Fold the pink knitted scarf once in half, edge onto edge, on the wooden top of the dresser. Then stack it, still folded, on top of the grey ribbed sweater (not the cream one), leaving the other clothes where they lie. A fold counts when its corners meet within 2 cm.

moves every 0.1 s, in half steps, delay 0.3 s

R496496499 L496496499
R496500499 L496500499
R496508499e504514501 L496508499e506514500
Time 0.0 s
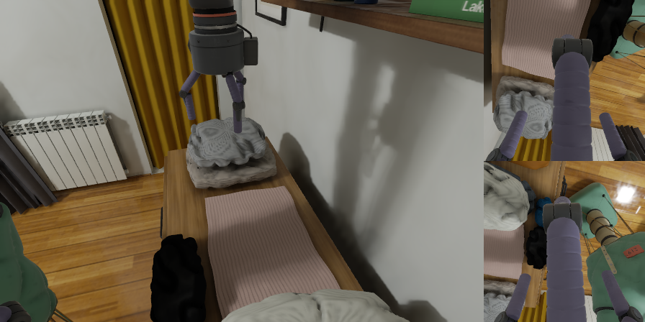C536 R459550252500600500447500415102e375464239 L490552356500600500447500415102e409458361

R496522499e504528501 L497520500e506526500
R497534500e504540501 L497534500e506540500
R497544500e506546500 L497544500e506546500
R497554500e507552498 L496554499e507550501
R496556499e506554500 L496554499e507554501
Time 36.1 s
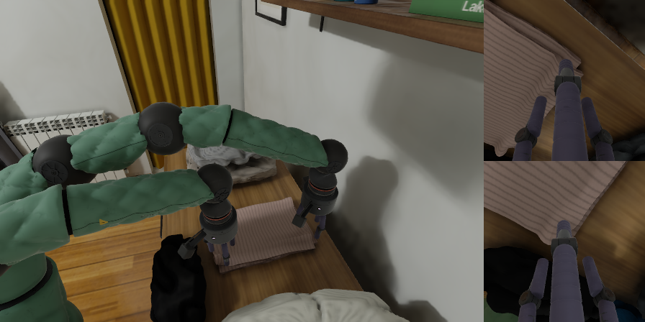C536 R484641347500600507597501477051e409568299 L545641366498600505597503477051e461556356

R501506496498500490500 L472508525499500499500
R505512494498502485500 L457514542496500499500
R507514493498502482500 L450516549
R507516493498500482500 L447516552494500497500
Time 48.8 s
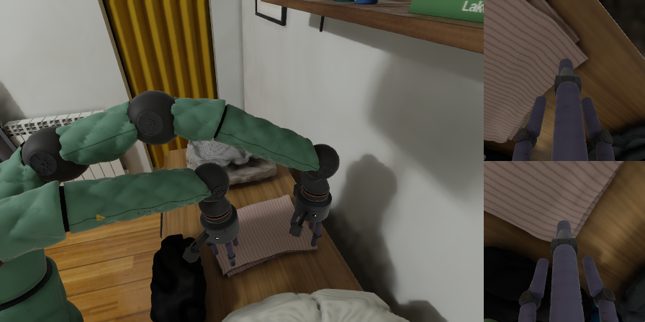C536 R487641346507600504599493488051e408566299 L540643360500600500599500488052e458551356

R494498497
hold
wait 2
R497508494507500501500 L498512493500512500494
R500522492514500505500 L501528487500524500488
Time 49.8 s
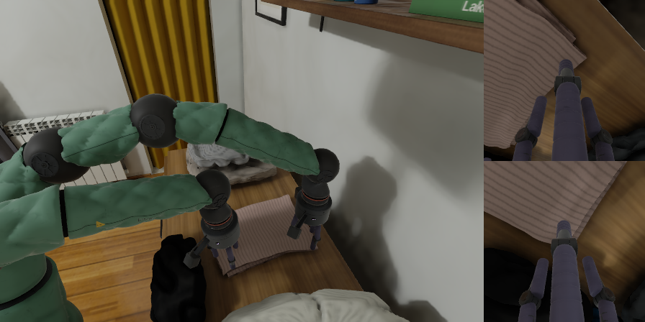C536 R487644345505599509599496487051e408566297 L541646359500600500598501479045e458552356

L497528497
R496498499 L496524499
R496498499 L496516499
hold
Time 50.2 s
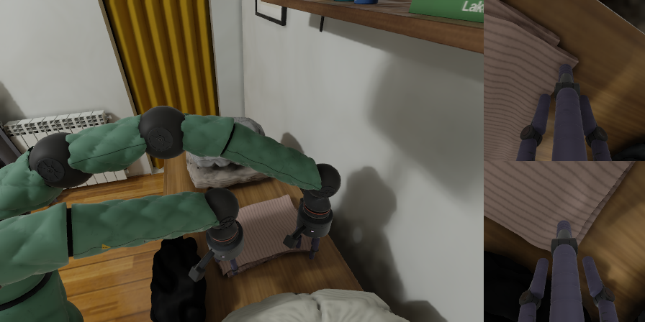C536 R488648345502598517599500488051e411569294 L542654357499600500594501465040e461558355

hold
L494498500500502500490
L493500502500502500490
L489498503500500500490
L486498504
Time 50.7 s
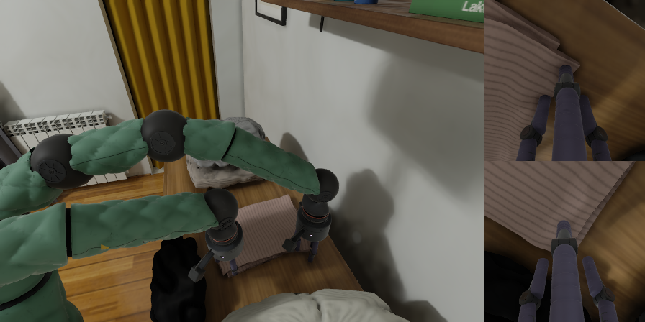C536 R488649345502598518599500488051e411568293 L541657357499600500594501465040e461560355

L483498504
L485498502500500500490
L486498504500500500490
L487498502499500499490
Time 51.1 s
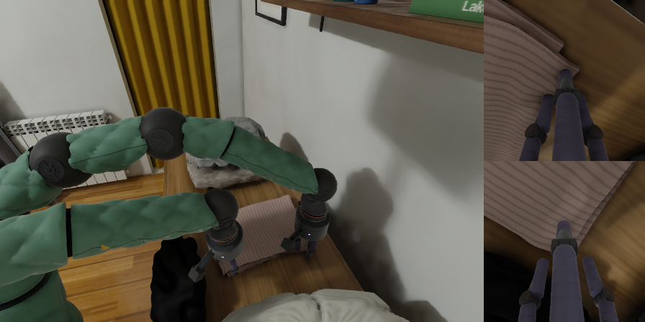C536 R488649345502598518599500488051e411569293 L540657357499600500593501465030e461559355

L487498502499500499490
L490496502500500500494
L493496502500500500495
hold
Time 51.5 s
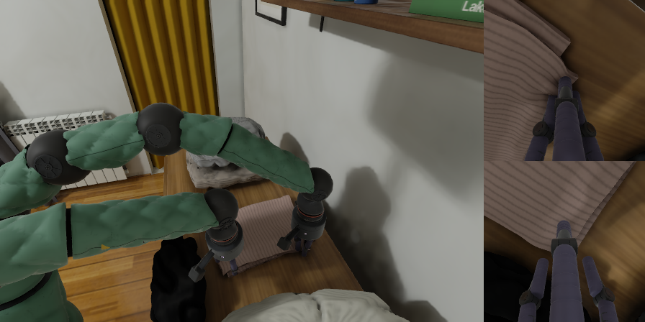C536 R488649345502598518599500488051e411568293 L538657358500600500593500464010e460557356

hold
hold
L496482502
L499468504501498499500
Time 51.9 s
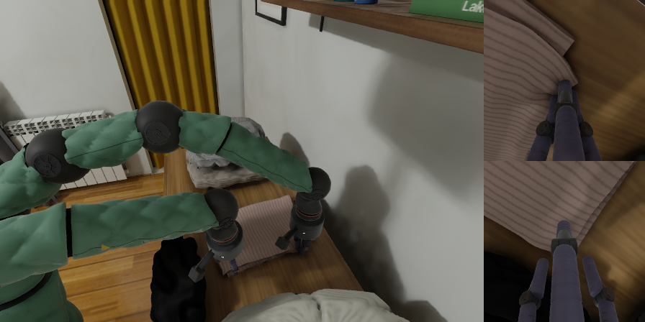C536 R488649345502598518599500488051e411568293 L538657358500600500593500464006e459556356

L502460513501494499500
L504464522500492500500
L506472529500490500500
L506478532500490500500
L502486521500492500500
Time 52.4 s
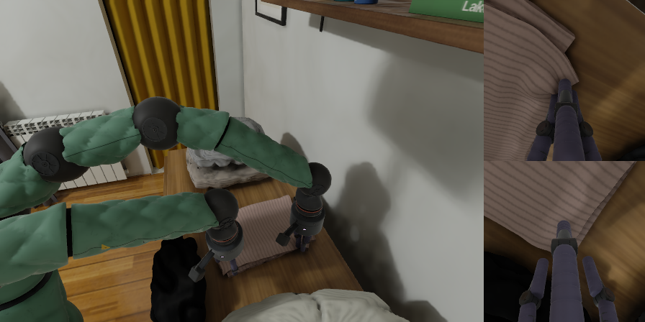C536 R488649345502598518599500488051e411568293 L538653359500600500594500466006e458554357

hold
hold
L499494499
hold
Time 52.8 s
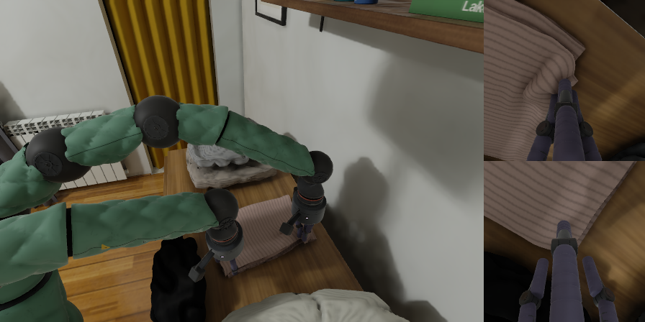C536 R488649345502598517599500488051e411568293 L539650364500600500596500471006e458554359

L499496499
L497504500494500497500
L497512500490500496500
L496518502487500496500
L496520502486500495500
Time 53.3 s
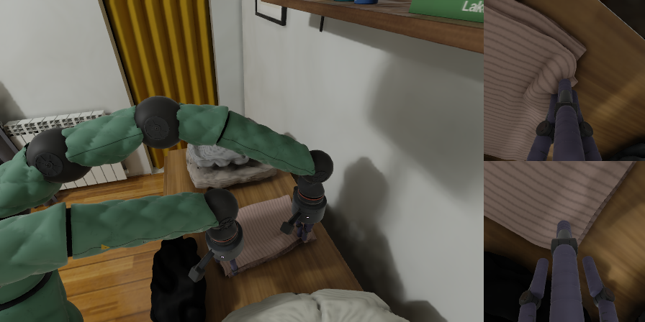C536 R488649345502598518599500488051e411568293 L539650364499600500596501472006e458554359

L497518500486500495500
L496516499486498495500
L496510499
L496504499496500499500
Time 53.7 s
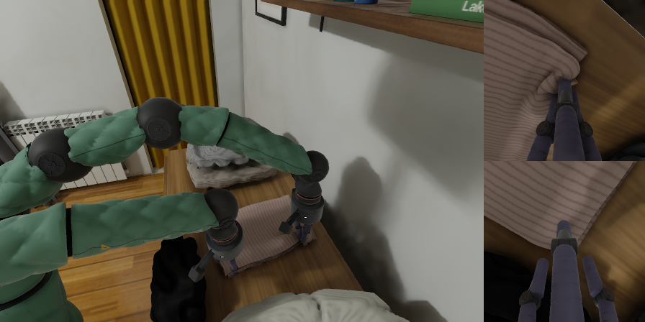C536 R488649345502598518599500488051e411568293 L539653365501600493596497472006e458556361

hold
hold
hold
L499502499500500500510
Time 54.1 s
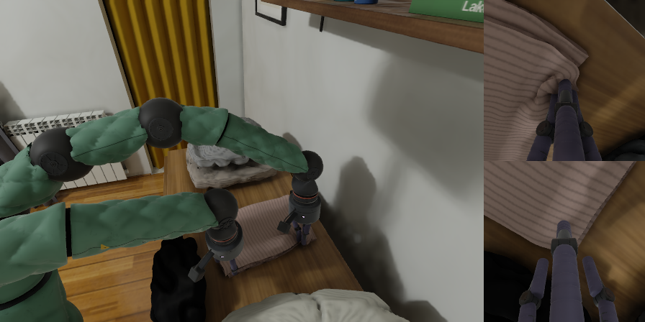C536 R488649345502598518599500488051e411568293 L539655365504599487596493472006e458557363

L501502499500500500522
L504502496
L507502495500500500536
L508498494
L510498495
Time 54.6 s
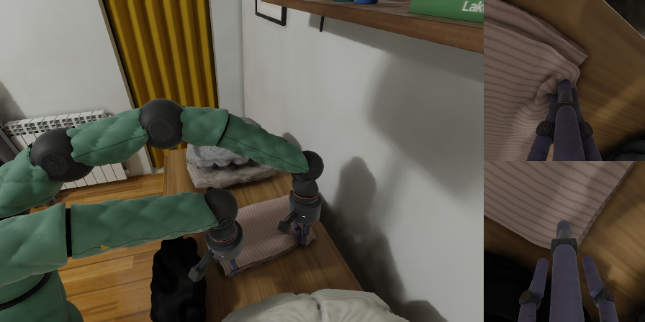C536 R488649345502598518599500488051e411569293 L540655365503599487596493472007e458558363

L510500495
L508500494
L507498495
L505500494
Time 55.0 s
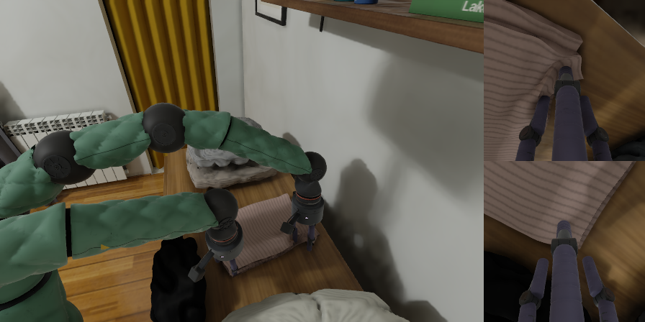C536 R488649345502598518599500488051e411568293 L542656364503599487596493472042e459560362

hold
hold
L497498497
hold
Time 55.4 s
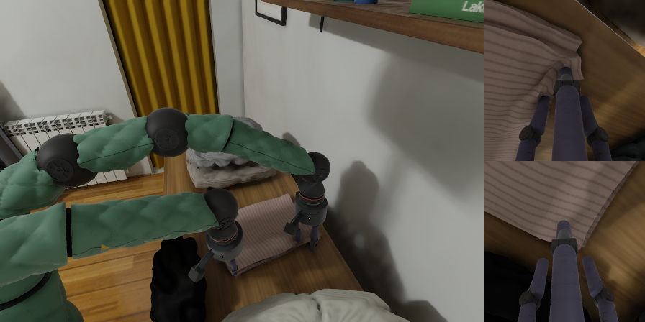C536 R488649345502598518599500488051e411569293 L544656364503599487596493472042e460562361

hold
L496482499501500501500
L494464497503498503500
L487448496513488504500
L480442495522480506500
L476448494527476509500
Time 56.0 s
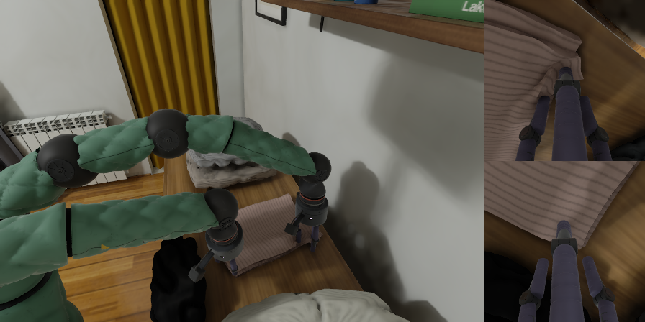C536 R488649345502598518599500488051e411569293 L544655363503599487596493472042e461562361

L477460495524478509500
L484476497516486506500
hold
hold
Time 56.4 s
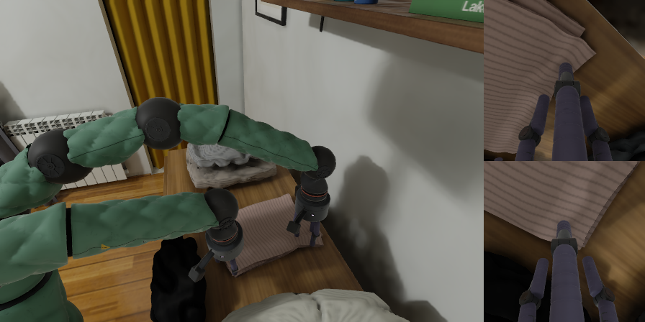C536 R488649345502598518599500488051e411568293 L541647363500600498598499481043e459554358

L496496499
hold
L494496503
L491496519499500499500
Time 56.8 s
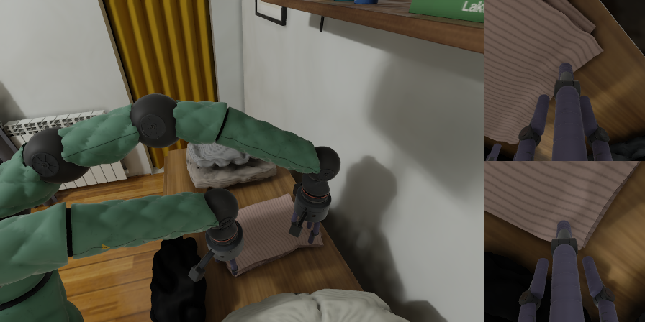C536 R488649345502598517599500488051e411568294 L540644363498600505599503488043e458552356

L484498539497500497504
L476498565493500496500
L470496584488500495506
L466496594488502495500
L466498597488502495500
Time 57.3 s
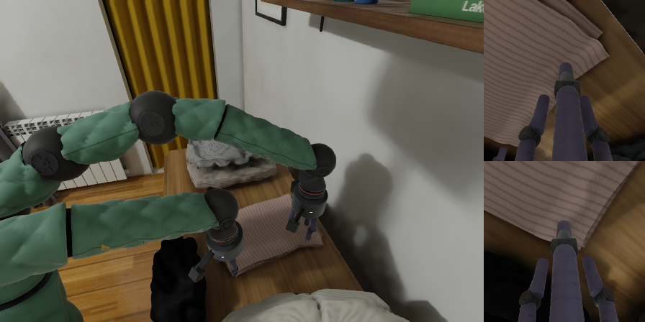C536 R488649345502598518599500488051e411568293 L538644367498600504599502488043e457552358

L468498595488502495500
L468500589488500495500
L474506573491500495500
L479518553494500497503
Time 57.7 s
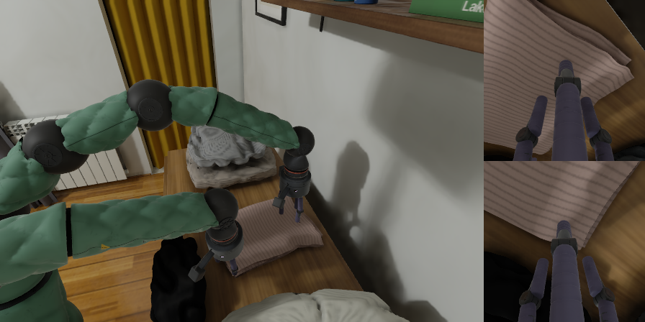C536 R488649345502598518599500488051e411568293 L533645384501600496599498487049e453549367

L485526532
L490530518
L492528512
L492526512
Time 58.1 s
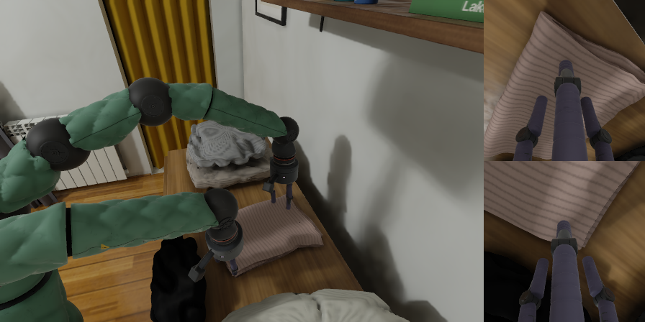C536 R488649345502598518599500488051e411568293 L529647396504599490599495487049e450551375

L491518513500498500500
L489510515500496500500
L490502518500496500500
L490498518500496500500
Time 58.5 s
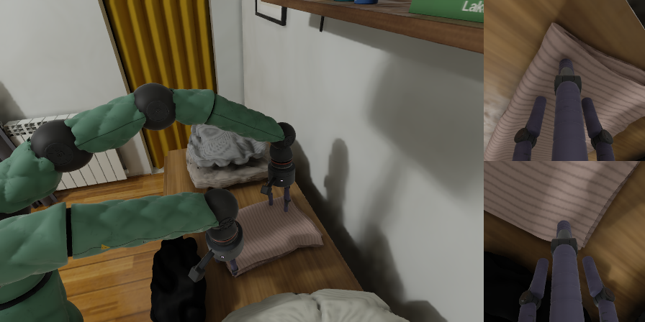C536 R488649345502598518599500488051e411568293 L528653399503599490599495487052e451554377

L490496518500494500500
L490496518
L492496512500496500500
hold
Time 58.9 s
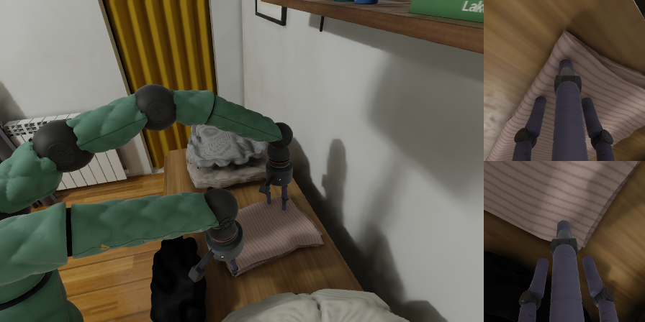C536 R488649345502598518599500488051e411568293 L527654402503599490599495489052e450556379

hold
hold
L497478497
L498462493
L506458478501504499500
